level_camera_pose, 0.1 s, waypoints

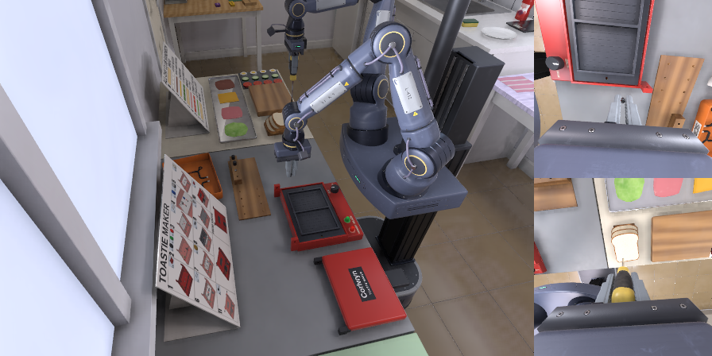R 96 581 1238, 0 100 0, -20 0 98, 29. L 76 764 835, 0 100 0, -98 0 -20, 8. Base. Camera 1691, -1 69 73, 100 1 0
R524645560500600500480500598029 L519691459500600500402500480008 B500500500

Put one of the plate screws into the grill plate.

R524645559500600500482500598000 L529694456500600500402500480006
